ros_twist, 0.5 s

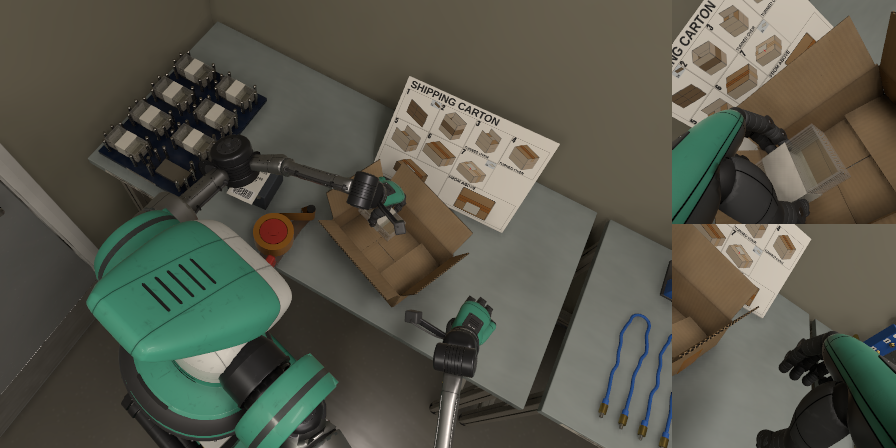R 431 -333 1059, 14 1 -99, 99 8 14, 62, tips 15 8 125, 21 86 125, 4 86 126, -13 86 122, -27 88 109. L 519 -43 1025, -9 1 -100, -99 10 9, 50, tips 16 -15 124, 24 -80 125, 6 -79 125, -10 -43 56, -22 -42 51. Base. Camera -2 -267 2122, 35 24 -91, 69 -72 8

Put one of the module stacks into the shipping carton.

right_twist: {linear: {x: 0.000, y: 0.000, z: 0.000}, angular: {x: 0.00, y: 0.00, z: 0.00}}
right_gripper: {position: 0.063}
right_thumb: {thumb_x: 0.000, thumb_y: 0.000, thumb_z: 0.000}
right_index: {index_x: 0.000, index_y: 0.000, index_z: 0.000}
right_middle: {middle_x: 0.000, middle_y: 0.000, middle_z: 0.000}
right_ring: {ring_x: 0.000, ring_y: 0.000, ring_z: 0.000}
right_little: {little_x: 0.000, little_y: 0.000, little_z: 0.000}
left_twist: {linear: {x: -0.039, y: -0.121, z: -0.082}, angular: {x: 0.01, y: 0.00, z: -0.03}}
left_gripper: {position: 0.035}
left_thumb: {thumb_x: 0.000, thumb_y: 0.000, thumb_z: 0.000}
left_index: {index_x: 0.000, index_y: 0.000, index_z: 0.000}
left_middle: {middle_x: 0.000, middle_y: 0.000, middle_z: 0.000}
left_ring: {ring_x: 0.000, ring_y: 0.000, ring_z: 0.000}
left_little: {little_x: 0.000, little_y: 0.000, little_z: 0.000}
cmd_vel: {linear: {x: 0.000, y: 0.000}, angular: {z: 0.000}}
